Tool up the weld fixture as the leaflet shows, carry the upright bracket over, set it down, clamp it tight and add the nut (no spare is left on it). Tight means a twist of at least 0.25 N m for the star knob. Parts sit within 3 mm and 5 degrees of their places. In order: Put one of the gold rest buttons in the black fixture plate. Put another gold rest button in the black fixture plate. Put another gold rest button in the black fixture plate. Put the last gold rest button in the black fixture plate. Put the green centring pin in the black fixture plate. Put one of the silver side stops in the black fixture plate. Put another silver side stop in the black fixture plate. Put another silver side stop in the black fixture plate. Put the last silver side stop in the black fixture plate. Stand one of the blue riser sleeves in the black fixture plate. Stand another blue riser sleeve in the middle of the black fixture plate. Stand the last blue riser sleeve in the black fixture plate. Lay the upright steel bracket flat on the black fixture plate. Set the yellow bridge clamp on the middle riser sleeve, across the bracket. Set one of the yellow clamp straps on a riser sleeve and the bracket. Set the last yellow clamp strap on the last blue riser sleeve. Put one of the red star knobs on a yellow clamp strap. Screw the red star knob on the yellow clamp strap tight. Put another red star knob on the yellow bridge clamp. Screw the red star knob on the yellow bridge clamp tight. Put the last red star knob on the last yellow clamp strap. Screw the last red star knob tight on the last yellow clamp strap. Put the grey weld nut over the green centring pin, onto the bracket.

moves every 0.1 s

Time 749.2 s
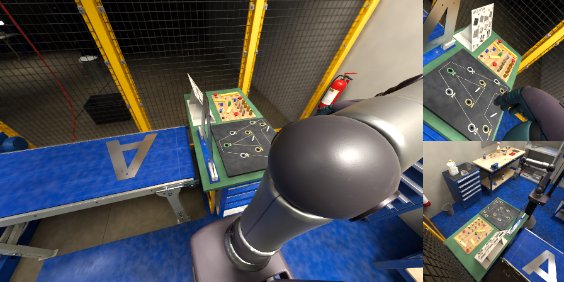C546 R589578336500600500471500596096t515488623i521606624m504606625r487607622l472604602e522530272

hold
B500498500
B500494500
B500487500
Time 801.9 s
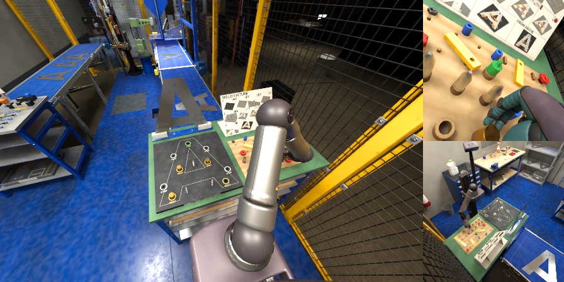C546 R594678379500600499500501600022t515527625i524563626m506564626r490540566l479539559e540562335

Rt501517495i498491497m500492496r500500498l500500498
Rt503527490i497486495m499487494r500500497
Rt503530488i497484494m499486493r500500497l501500497
Rt504531488i497482494m499484493r500500497
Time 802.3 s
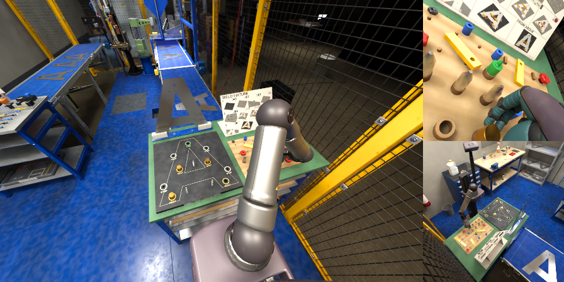C546 R594678379500600499500501600019t515529624i524563626m505563625r490540563l479539557e540562336

Rr500500497l501500498
Rr500500497l500500498
Rm500486494r500500497l500500498
hold
Rr500501497l500501498
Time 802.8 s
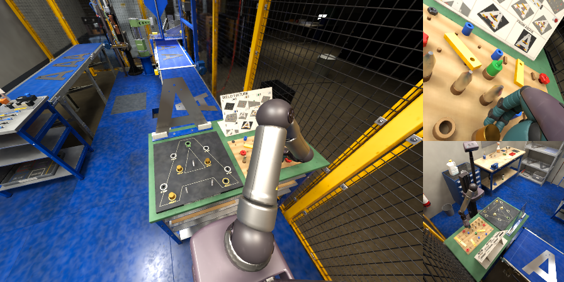C546 R594678379500600499500501600019t515529624i523563626m505562625r490540559l479539554e540562335

hold
R499494499
R500484499t503530488i498482493r500501499l500501499
R500471499
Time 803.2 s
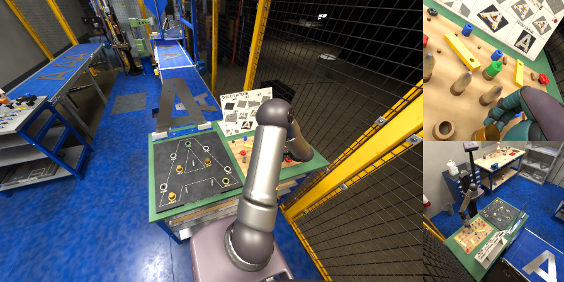C546 R594676379500600499500501600019t515529624i524563626m505562625r490541557l479541552e539562335

R500459498
R495450496500498500500r499501499l500501499
R486443494500494500500
R472449489500489500500
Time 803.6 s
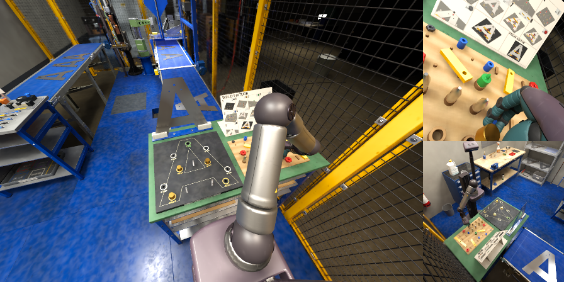C546 R593662378500600500498500600019t515529624i525562626m505562625r490542556l478542551e534554328

R457465482500483500500
R445483477500479500500
R439493475500476500500
R437497475500475501500
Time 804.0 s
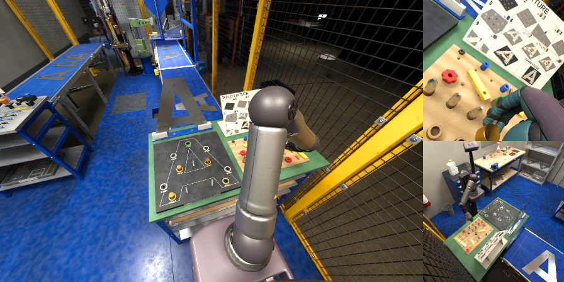C546 R577653373501600500477500597019t515529624i525562626m505562625r490542556l478542551e527545318

R436499474500474501500
R436499474500474501500
R436499474500474501500
R436499474500475501500
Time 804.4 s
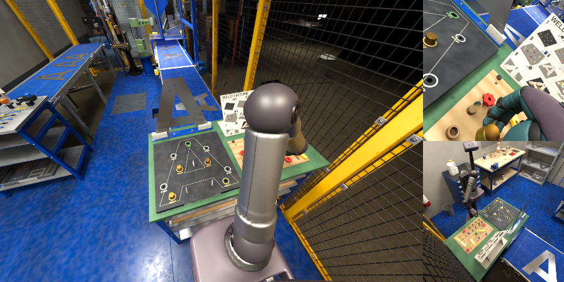C546 R557653365500600500450500587019t515529624i525562626m505562625r490542556l478542551e522539309

R437499474500475500500
R437499474500475500500t504530488i495481493r500501500
R437499474500475500500
R437503474500475501500
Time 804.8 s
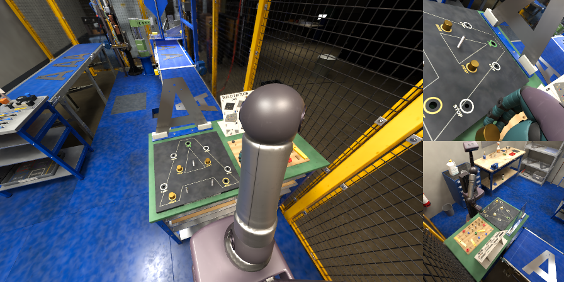C546 R536653357500600500428500569019t515529624i524563626m505562625r490543556l478542551e518535299

R439510475500475501500
R447522478499479501500
R460535483499484500500
R474542489500490500500
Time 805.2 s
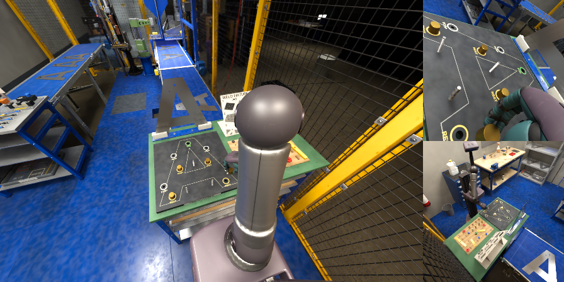C546 R518659350500600500413500549019t515529624i523563626m505562625r490543556l478542551e516535299

R487542494
R496533497500498501500
R500519498
hold
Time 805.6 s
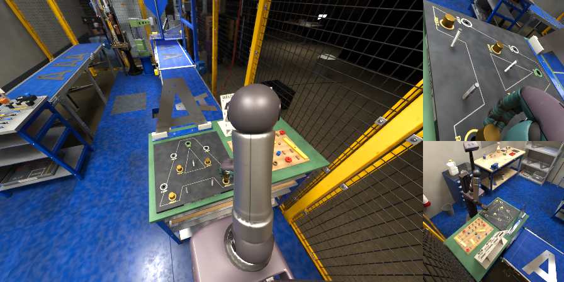C546 R514671348500600500411500545019t515529624i523563626m505562625r490543556l478542551e515541311

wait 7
R501499500
hold
hold
hold
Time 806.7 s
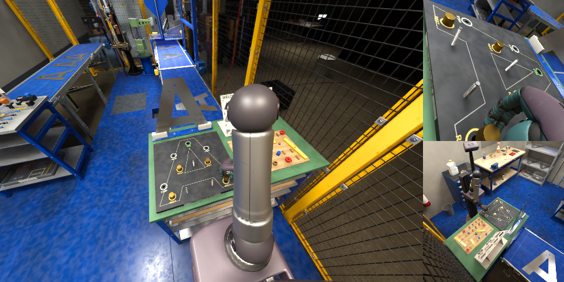C546 R515671348500600500411500545019t515529624i523563626m505562625r490543556l478542551e515541312

R501505499i497480492m501487495
R500510499
R500514499
R500514499
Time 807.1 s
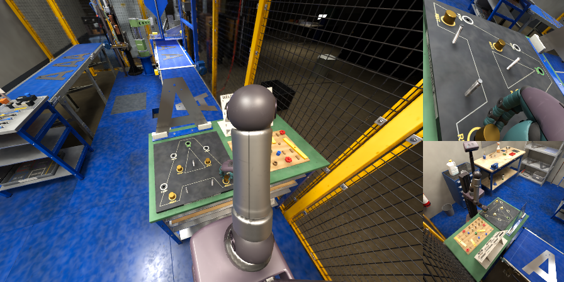C546 R515673348500600500411500545019t515529624i524563626m506562626r490543556l478542551e515543315

R501513499
R501512499
hold
hold
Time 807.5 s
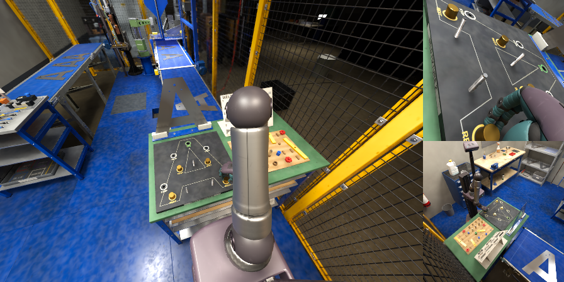C546 R515678348499600500411500545019t515529624i524563626m506562626r490543556l478542551e515546319

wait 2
R500501499t501516496i498490497m500493498
Rt500501500i500500501m500499500
Rt500498500i500502500m500502500
Rt500496500i500504500m500504500
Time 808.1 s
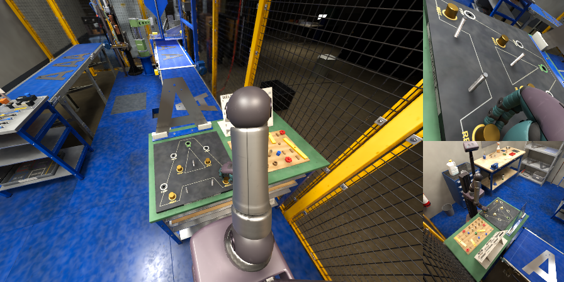C546 R515678348499600500411500545024t515526625i524565627m506564626r490543556l478542551e515546319

Rt500494500i500507499m500507500r500499502l500499501
Rm500507500r500500504l501498505
Rt500499499i500503499m500504499r500499504l500499503
Rt500502500m501500500l501499505
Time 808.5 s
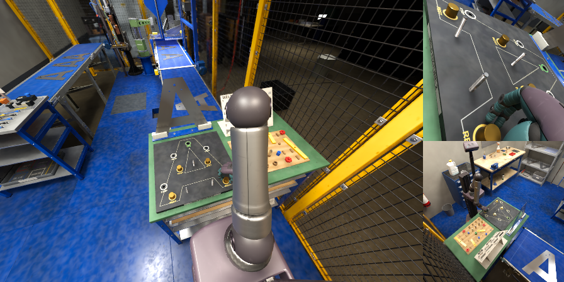C546 R514679348500600500411500545034t515522624i524571625m506571625r490542560l478540555e515546320

R501493499t500498500i500503500m501503500r500497504l501499504
R501480499r500498504
R501466499r500499504l500500502
R501453499
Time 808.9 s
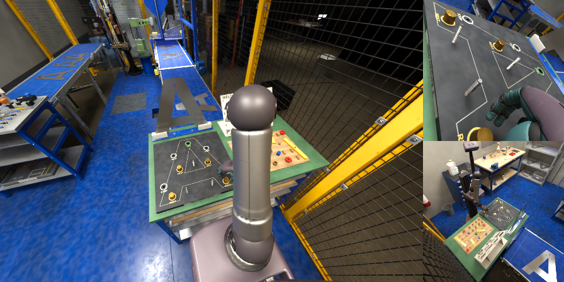C546 R515672348500600500411500545039t515520624i524574626m507574626r490540565l479539559e515542314

R507450505500503500500l500500501
R518453516500508500500r500500501
R532464528500514500500
R542478537500518500500
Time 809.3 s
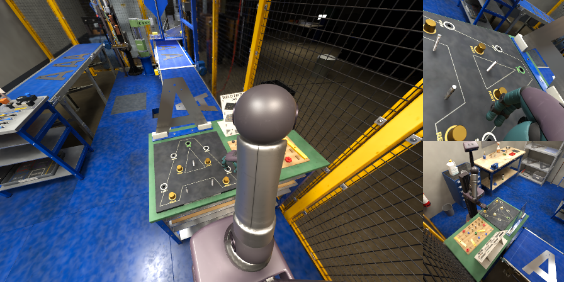C546 R521658354500600500416500554039t515520624i524574626m507574626r490540566l478539559e516536300

R549489543500521500500
R551495546500523500500
R552497547500523500500
R552497546500523500500
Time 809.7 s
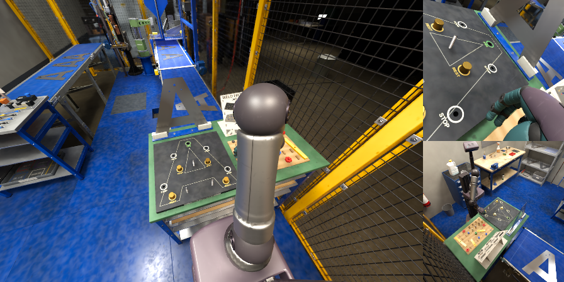C546 R537656369499600500432500573039t515520624i524574626m507574626r490540566l478539559e517539308

R553497546500523499500
R552497546500523499500
R552497546501523499500
R552497546501524500500e511519528
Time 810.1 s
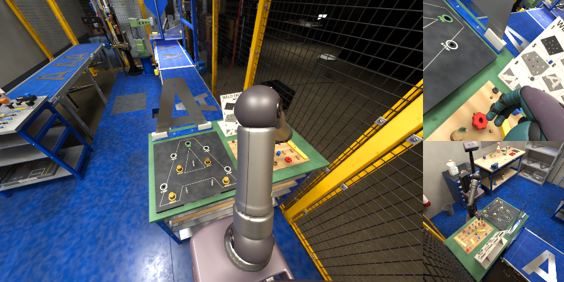C546 R554655384500600499453501588039t515520624i524574626m507574626r490540566l478539559e520545318

R552497546501524500500e512520528
R552497546501524500500
R551498547501523499500
R551499547501523499500
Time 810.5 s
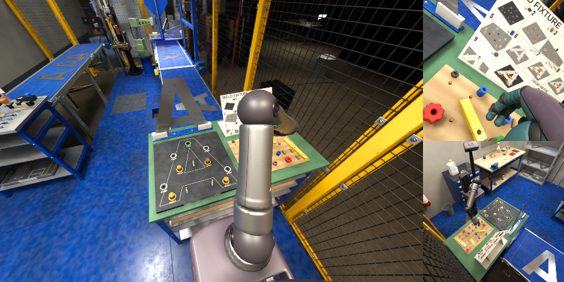C546 R571654400499600499478500597039t515520624i524574626m507574626r490540566l478539559e523552328

R547507543501521499500
R540520536501519499500
R529531525500514500500
R517535514
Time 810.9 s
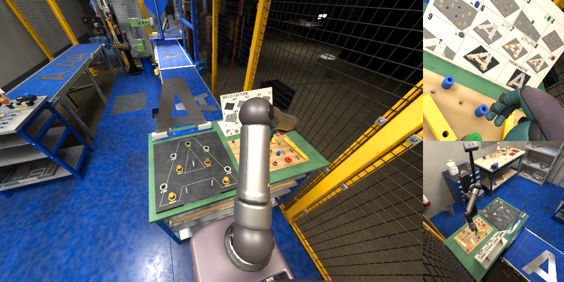C546 R583661411499600499497501600039t515520624i524574626m507574626r490540566l478539559e527562338

R508529506
R502517502501501499500
hold
hold
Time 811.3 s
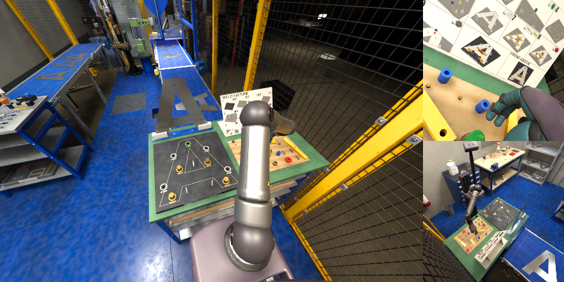C546 R585667412500600500499500600039t515520624i524574626m507574626r490540566l478539559e529567341

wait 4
R499499498
hold
hold
hold
R500511499
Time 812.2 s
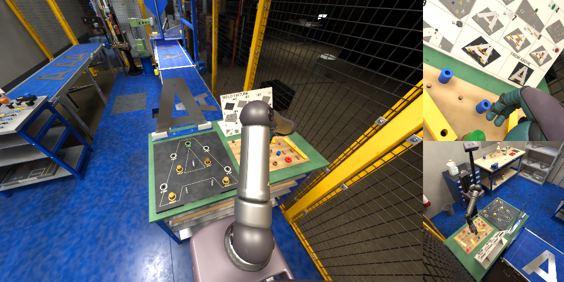C546 R584667412500600500499500600039t515520624i524574626m507574626r490540566l478539559e529567341

R500523499
R500531499
R500530499
R500520499
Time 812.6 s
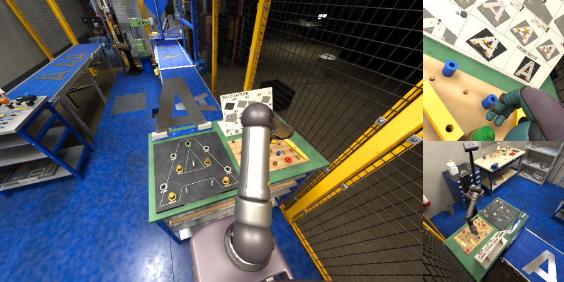C546 R584675412500600500499500600039t515520624i524574626m507574626r490540566l478539559e531571343

hold
R500503499
Rt500506500i500493500m500493500
Rt500512500i500487500m500487500
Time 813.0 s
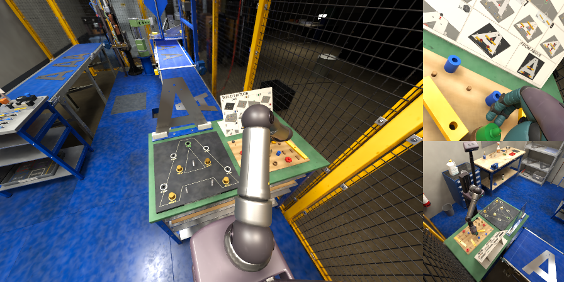C546 R584678412500600500499500600036t515521624i524572626m507572626r490540566l478539559e532572344

Rt500512500i500487500m500487500
Rt500509500i499493500m500494500
Rt501506498i499496498m499497498
Rt502518494i498491496m499491495r500501498l500500498
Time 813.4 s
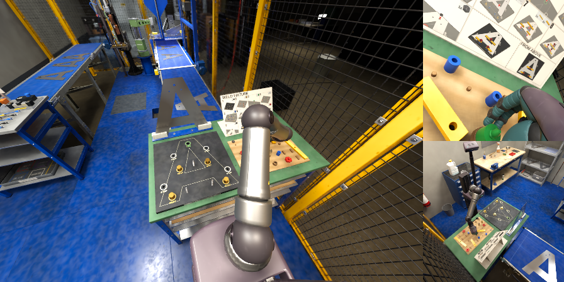C546 R584678412500600500499500600022t514527625i524564626m507565627r490540566l478539559e532572344

Rt503528489i498486495m499486493r500500497l501500497
Rt504530488i497485495m499485493r500500497
Rt504531488i497483494m499484493r500500497l501501497
Rr500500497
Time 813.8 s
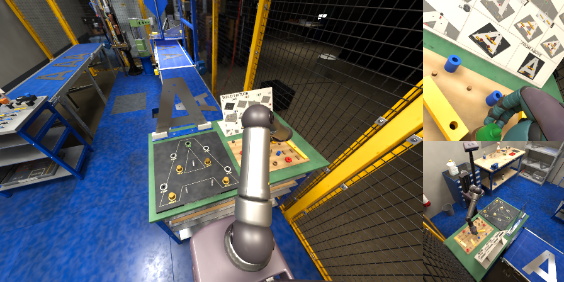C546 R584678412500600500499500600019t515529624i524563626m506564625r490540562l479540556e532572344

Rt503530488r500500497l500500498
Rr500500497l500500498
hold
R499493499r500501497l500501498
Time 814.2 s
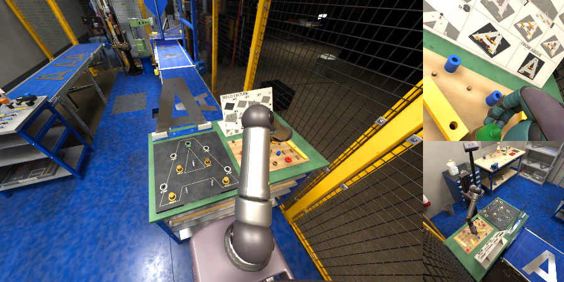C546 R584678412500600500499500600019t515529624i524563626m506563625r490540559l479540553e532572344

R499484499
R500472499
R500461499r500501499l500501499
R496451499
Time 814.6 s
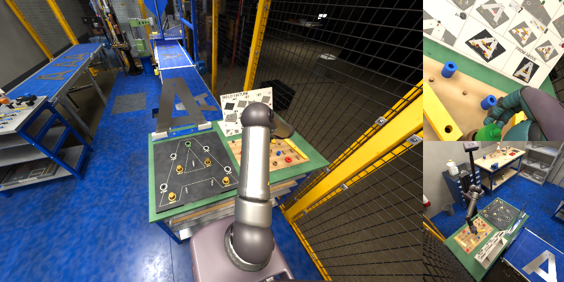C546 R584673412500600500499500600019t515529624i524563626m506563625r490541557l478541552e530569342

R488444500
R474449500500499500500r499501499
R456463501500497500500
R441480502500496500500e468479481
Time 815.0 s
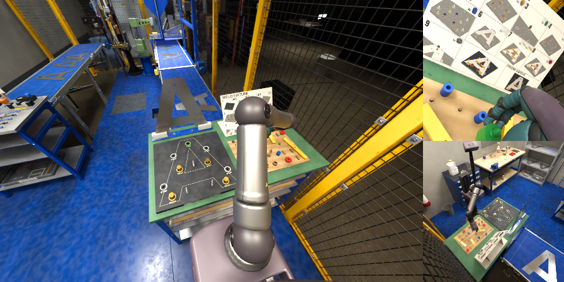C546 R578655413500600500498500600019t514529624i524563626m506563625r490542556l478542551e522561336

R433491503500495500500
R430496503500495500500
R429498502500495500500
R429498502500496500500
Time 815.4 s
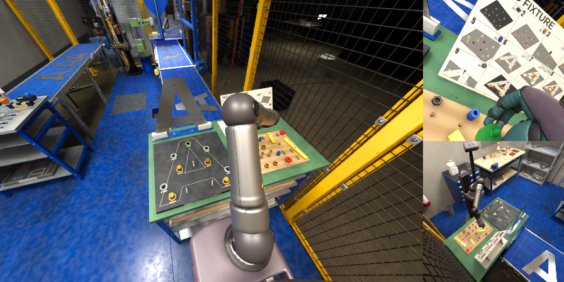C546 R556653414500600500493500600019t515529624i524563626m506563625r490542556l478542551e512555330

R429498502500496500500
R430499503500495501500
R430499503500495501500
R430499503500495500500
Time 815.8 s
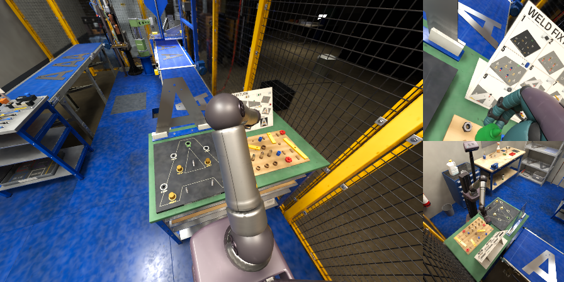C546 R533653415500600500487500599019t515529624i524563626m506563625r490542556l478542551e501553325

R429499503500495500500
R429499503500495500500e470502487
R430499503500496500500e471504488
R430499503500496500500
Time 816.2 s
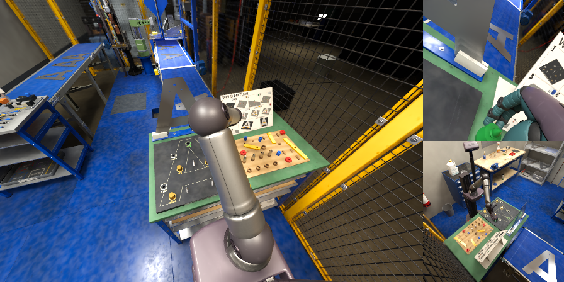C546 R509653417500600500482500598019t515529624i524563626m506563625r490542556l478542551e491554321

R430498503500496500500
R430498503500495500500
R430499502500495501500
R430499503500495501500
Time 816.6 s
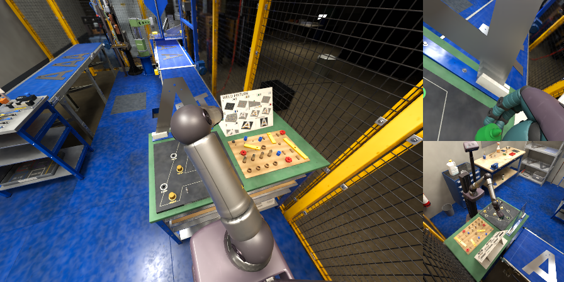C546 R486653418500600500477500597019t515529624i524563626m506563625r490542556l478542551e481557317

R430499503500495500500
R432503503501496500500e469521493
R435511502501496500500e471524497
R446524502501496501500t502530488i497483494r500501500e476526503
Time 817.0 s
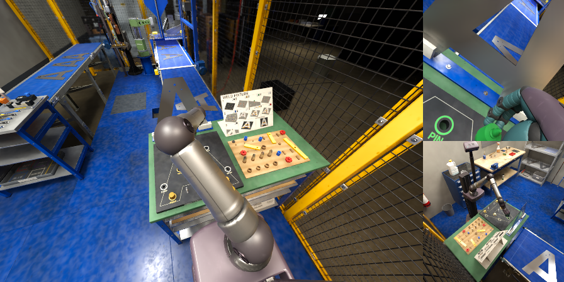C546 R464654419500600500473500596019t515529624i524563626m506563625r490542556l478542551e470563315

R460536501e482527509
R476542500e489525513
R488541500500499500500e495520514
R496530499
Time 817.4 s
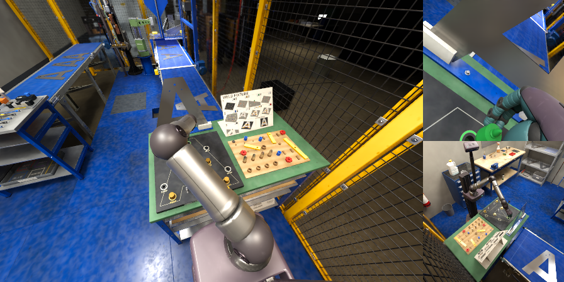C546 R453667420500600500470500595019t513529624i524563626m506564625r490543556l478542551e466571318

R500517499
hold
hold
hold
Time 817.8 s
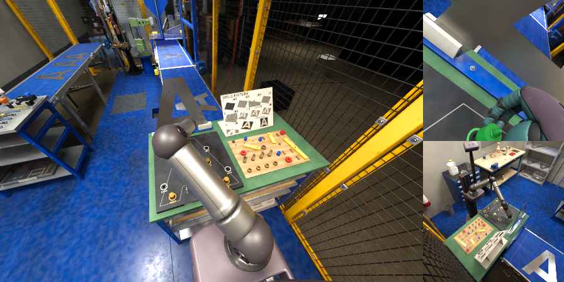C546 R453672420500600500470500595019t513529624i524563625m505564625r490543556l478542551e466573319

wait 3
R502499500t505530488
hold
hold
R502498499
hold
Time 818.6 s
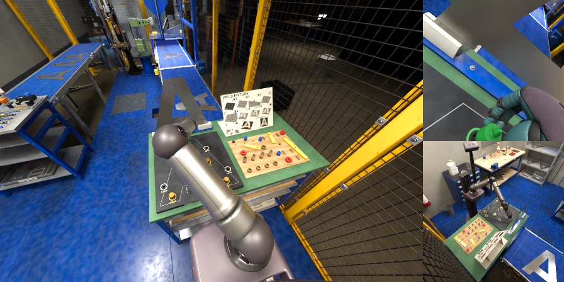C546 R453672420500600500470500595019t513529624i524563626m505564625r490543556l478542551e466573320

hold
hold
R501504500
R501509501
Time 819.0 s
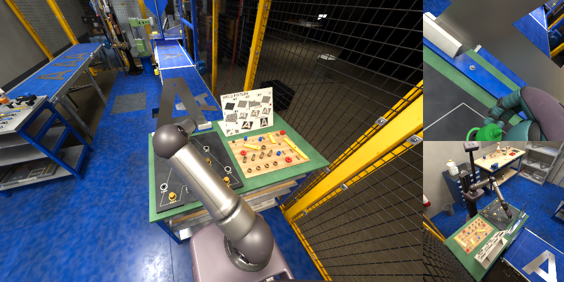C546 R453672420500600500470500595019t513529624i524563626m505564625r490543556l478542551e466573320

R501513501
R502513501
R502513500
R502511499t506530487i496482493
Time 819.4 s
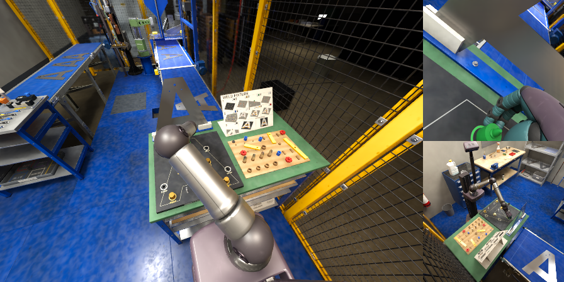C546 R453677420500600500470500595019t513529624i524563626m505563625r490543556l478542551e466575322

R501507499
R501503500
hold
hold
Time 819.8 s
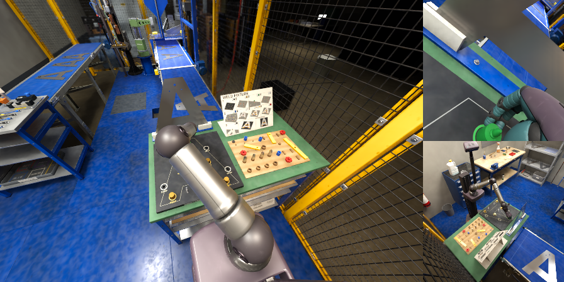C546 R453678420500600500470500595019t514529624i523563626m505563625r490543556l478542551e466576323

Rt503524492i498487496m500489496
Rt501508498i499495499m500496499
Rt500499500i500501500m500501500
Rt500497500i500503500m500503500
Rt500496500i500505500m500505500
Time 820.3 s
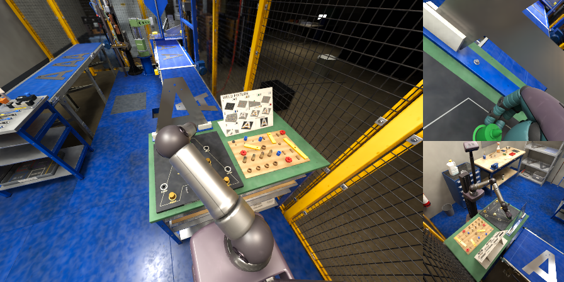C546 R453679421500600500470500595025t514526624i523565626m505565626r490543556l478542551e466576323

Rt500496500i500506500m501506500r500498503l501498502
Rt501498500r500497504l500499503
Ri500502499r500498506l500498505
R501497499t500497501i500504500m500504500
